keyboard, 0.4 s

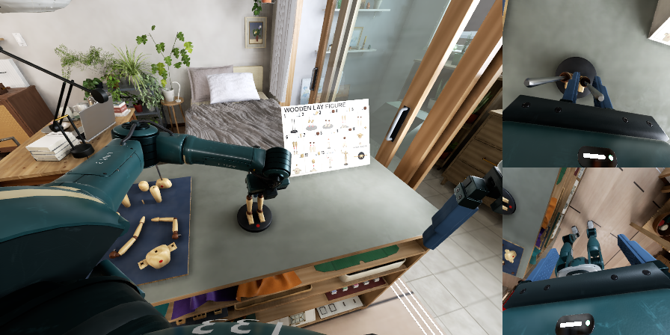R 268 208 99, 0 100 0, 85 0 -52, 110. L 31 452 440, -13 89 44, 97 2 26, 25. Base. Head 31 38. Camera 571, 0 62 78, 100 0 0

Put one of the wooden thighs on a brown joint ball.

L> a10 r50 s36 e1 z19
